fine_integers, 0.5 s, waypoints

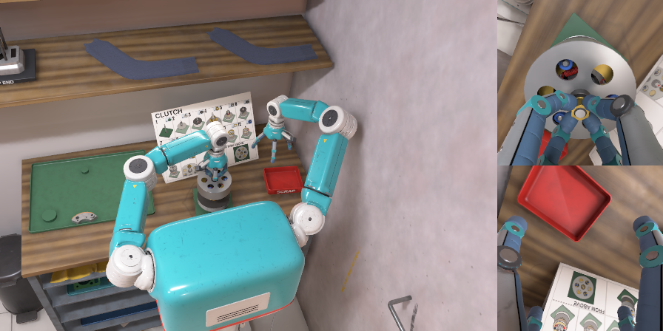R 497 -357 192, 0 1 -100, 31 95 1, 126, tips 0 -73 123, 72 0 123, 0 72 123, -72 0 123. L 426 -101 186, 0 0 -100, 28 96 0, 11, tips 0 13 123, 13 0 123, 0 -12 122, -13 0 123. Base. Camera -641 273 1555, 59 -28 -75, -34 -94 9
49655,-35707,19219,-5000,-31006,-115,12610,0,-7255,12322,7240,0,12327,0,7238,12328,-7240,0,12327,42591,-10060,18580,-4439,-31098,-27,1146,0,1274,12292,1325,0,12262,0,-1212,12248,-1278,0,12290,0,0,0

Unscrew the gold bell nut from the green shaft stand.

49677,-35727,19153,-5002,-30998,-112,12610,0,-7253,12323,7235,0,12329,0,7235,12329,-7235,0,12329,42673,-10071,18589,-6841,-30646,-16,1484,0,1543,12311,1552,0,12282,0,-1429,12261,-1509,0,12304,12,2,-5
